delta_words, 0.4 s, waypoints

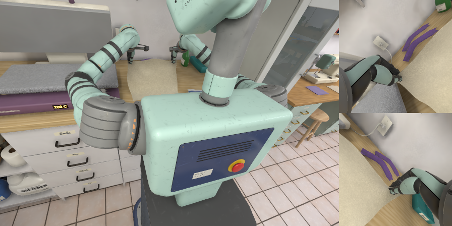R 70 371 885, -4 99 12, -29 -12 95, 0, tips 11 38 105, 19 43 106, 3 41 107. L -167 371 814, -4 99 11, 29 12 -95, 0, tips 13 -35 104, 18 -43 106, 3 -42 106. Base. Camera 1133, 8 66 75, 99 -13 0

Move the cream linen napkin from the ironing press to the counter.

R left 15 down 53 away 51 tipnear 1t508539476i496474484m502484490 L left 16 down 52 away 51 tipnear 1t505465478i496526484m502514491
